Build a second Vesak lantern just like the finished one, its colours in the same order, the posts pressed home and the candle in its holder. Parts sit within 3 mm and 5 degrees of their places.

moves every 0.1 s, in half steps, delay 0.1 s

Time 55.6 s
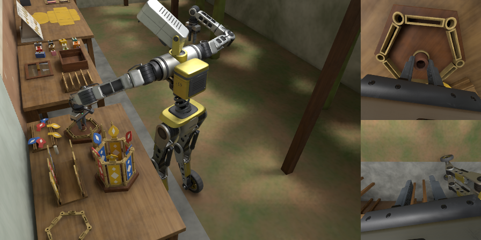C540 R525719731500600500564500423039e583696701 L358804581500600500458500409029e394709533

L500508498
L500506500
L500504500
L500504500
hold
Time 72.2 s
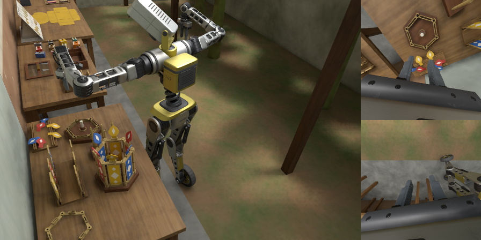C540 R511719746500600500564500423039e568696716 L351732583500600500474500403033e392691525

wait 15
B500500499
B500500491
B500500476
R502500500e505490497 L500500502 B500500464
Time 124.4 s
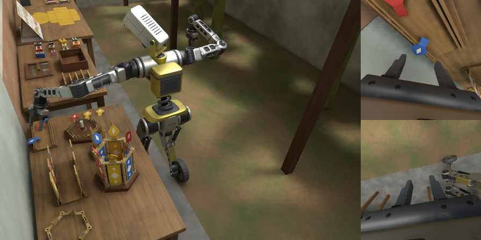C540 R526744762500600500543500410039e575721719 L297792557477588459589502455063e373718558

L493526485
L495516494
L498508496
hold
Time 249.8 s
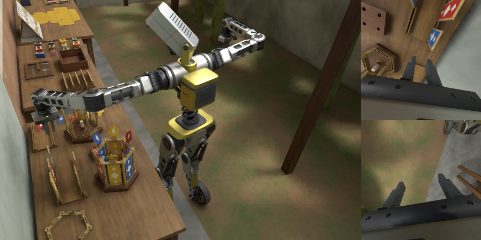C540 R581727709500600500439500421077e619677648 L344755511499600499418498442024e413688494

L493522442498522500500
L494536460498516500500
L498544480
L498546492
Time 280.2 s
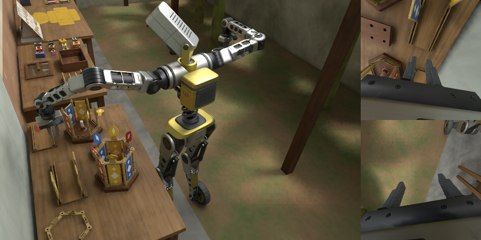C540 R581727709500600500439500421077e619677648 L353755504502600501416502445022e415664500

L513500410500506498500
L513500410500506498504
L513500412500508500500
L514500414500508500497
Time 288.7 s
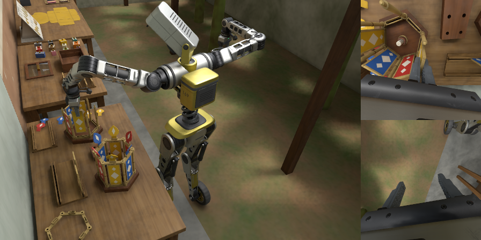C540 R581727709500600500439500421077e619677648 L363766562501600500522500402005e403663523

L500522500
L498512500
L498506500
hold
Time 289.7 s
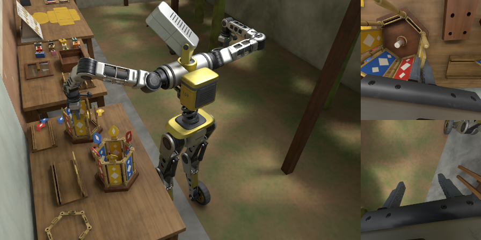C540 R581727709500600500439500421077e619677648 L363770562501600500522500402005e401667525

L500508498500498500500
L498508500
L498508500
L500508500
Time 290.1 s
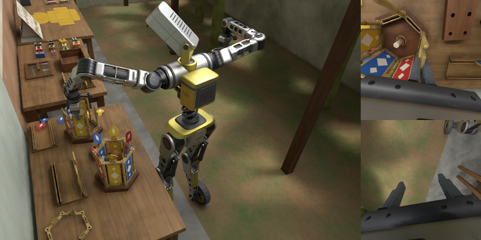C540 R581727709500600500439500421077e619677648 L363772562501600500523500403005e401668525

L500508500
L500510500
L502512500
L502514500
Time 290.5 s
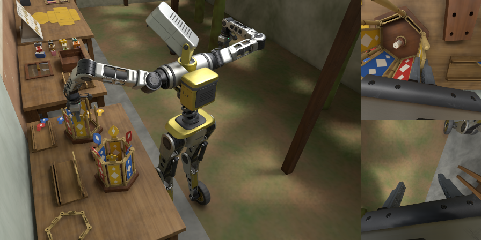C540 R581727709500600500439500421077e619677648 L363774562501600501523500403005e400669525

L500514500
L500510500498500500500
L500506500
L500504498
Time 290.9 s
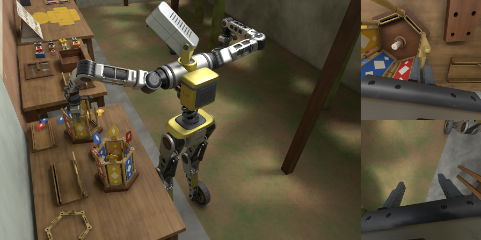C540 R581727709500600500439500421077e619677648 L363776562501600500523500403005e400670526

L500504498
hold
hold
L500504498500500500514
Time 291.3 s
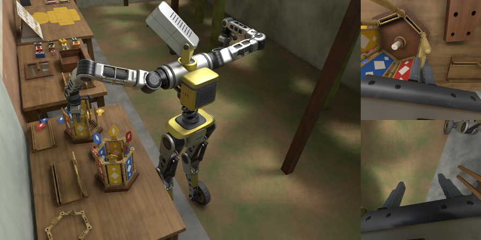C540 R581727709500600500439500421077e619677648 L363776562501600500523500403005e400670527

L500504498500500500504
hold
hold
hold
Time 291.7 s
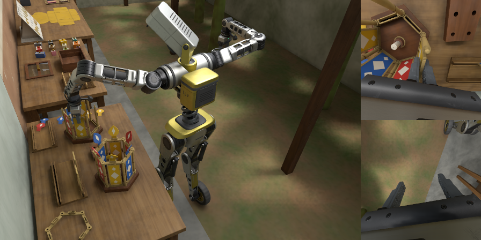C540 R581727709500600500439500421077e619677648 L363777562501600500523500403009e399670526

hold
hold
hold
L500500500500500500509
L500498500
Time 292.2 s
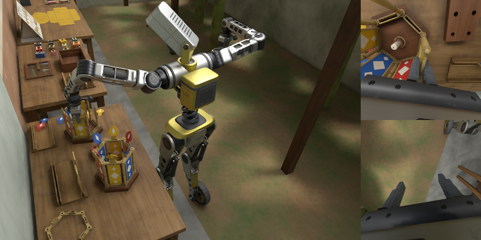C540 R581727709500600500439500421077e619677648 L363777562501600500523500403009e399670527

L500496500500500500509
L500484500
L500470500e509480494
L498450500
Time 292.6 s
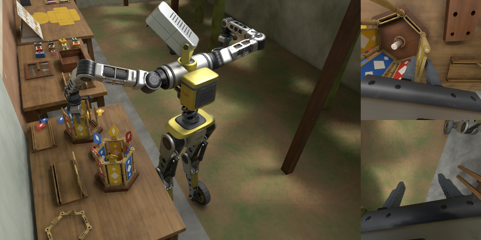C540 R581727709500600500439500421077e619677648 L363775562501600500523500403022e400670526

L500438498
L501434496
L502438491e523466481
L505450475
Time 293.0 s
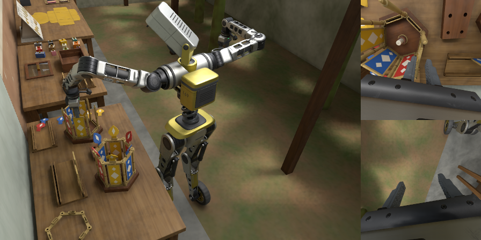C540 R581727709500600500439500421077e619677648 L363763561500600500523500403022e404663522

L508462456
L511480433
L512494418e532484453
L516500413
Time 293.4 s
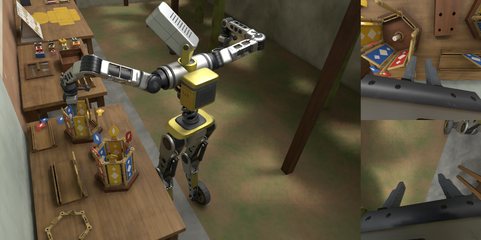C540 R581727709500600500439500421077e619677648 L364755552500600500523500403022e410658514

L515500411
L517498411
L515498409e533484471
L515498409
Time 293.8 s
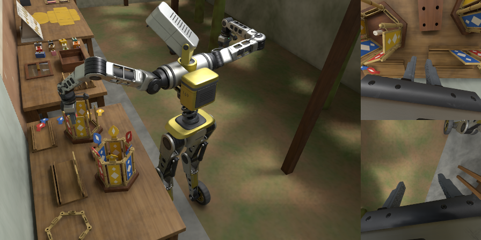C540 R581727709500600500439500421077e619677648 L368755534500600501523500403022e417655505

L515498409
L515500411
L513500412500502500500
L513500422500508500500
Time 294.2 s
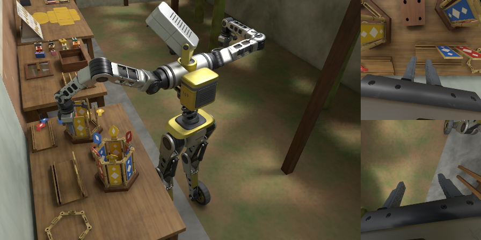C540 R581727709500600500439500421077e619677648 L371754515500600500523500403022e424653499

L512500435498514498500
L511500451498522498500
L511498461500528500500
L512498465500532500500
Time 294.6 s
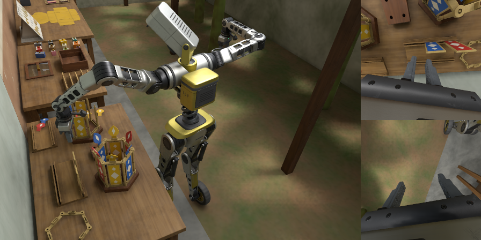C540 R581727709500600500439500421077e619677648 L374754500501600500513500401022e429654494

L512498467500534500504e514502487
L510500469500534500500
L510502469500534500500
L510502469500534500500
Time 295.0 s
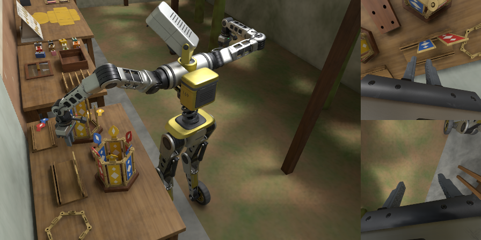C540 R581727709500600500439500421077e619676648 L376754493501600501488501401022e433655490

L510500469502534500504
L510500469502534500497
L512500469500534498500
L512500467500534500500
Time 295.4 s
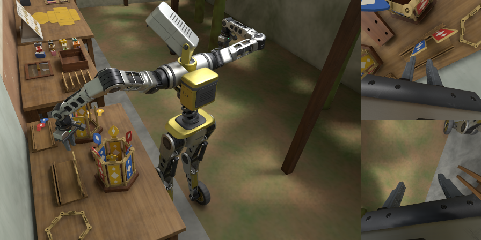C540 R581727709500600500439500421077e619676648 L378754487501600502464502407023e436657486

L512500469500534500500
L510500469500534500500
L510500469500534500500
L510500469500534500500
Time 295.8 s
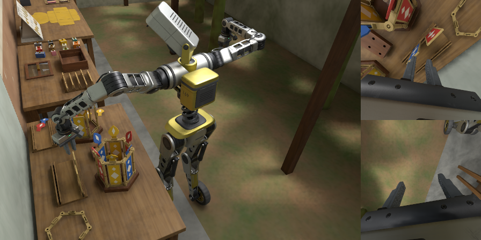C540 R581727709500600500439500421077e619676648 L381754480502600501442502419023e440659483

L510500469500534500504
L510500469500534500500
L512500469500532500497
L513504471500530498500
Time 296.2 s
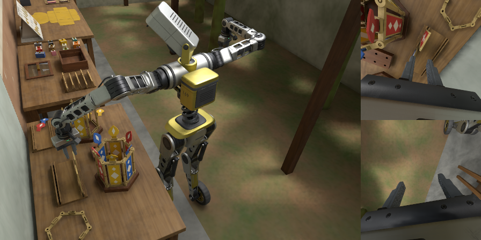C540 R581727709500600500439500421077e619676648 L383754474502600501423502436027e443662481

L510510476500528500500
L507526482502522500500
L506536487500514500500e489516498
L505544493500508500500
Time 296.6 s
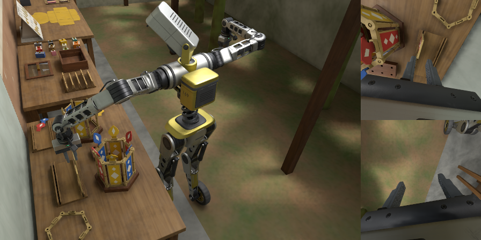C540 R581727709500600500439500421077e619676648 L385757468502600501412503453024e445665478

L504544497
L500534500500500500500
L500522500
hold
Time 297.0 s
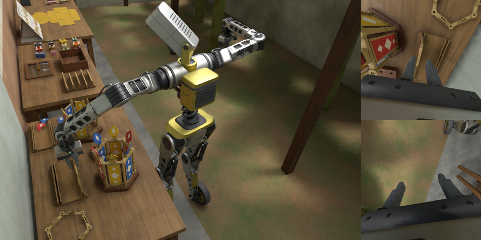C540 R581727709500600500439500421077e619677648 L386766467503600501410503456024e442669478

L500502500
hold
hold
L502504500
L502510500
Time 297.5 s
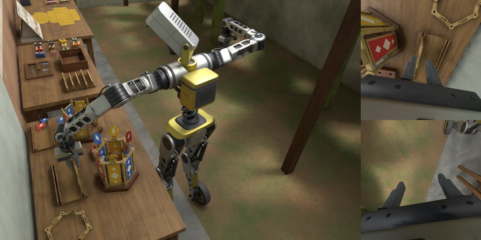C540 R581727709500600500439500421077e619677648 L386767467503600501410503456024e441669478

L504520501498500502500
L504528501497500505500
L507534503
L504536501500500502500
